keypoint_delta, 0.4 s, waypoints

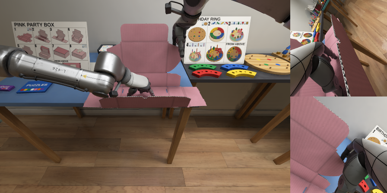R 139 213 561, 0 100 -4, 0 4 100, 77, tips 6 -30 124, 17 80 124, 7 47 80, -11 43 71. L -21 392 443, -4 95 32, -98 2 -18, 73, tips 9 10 133, 16 -111 134, 6 -47 80, -11 -44 72. Base. Head 0 41. Camera 1205, 0 66 75, 100 0 0

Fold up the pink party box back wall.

R502493441500499501499501492t499498499i500499499m500500500r501500500 L501507502508498499479503494t501497501i505514503m500500500r500500500 B500500500
